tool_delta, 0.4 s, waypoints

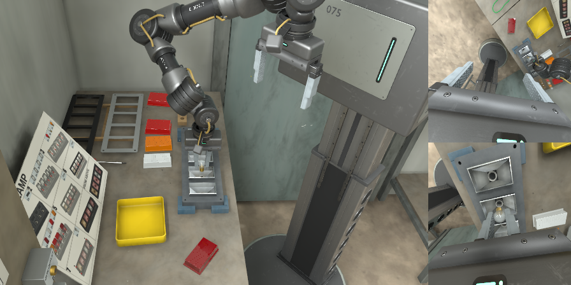R 12 876 893, 0 100 0, -100 0 -7, 24. L 161 426 657, 0 100 0, -70 0 71, 110. Base. Camera 967, 4 66 75, 100 -6 0

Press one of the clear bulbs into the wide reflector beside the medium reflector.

R502500518500500502494 L500501500 B500500500
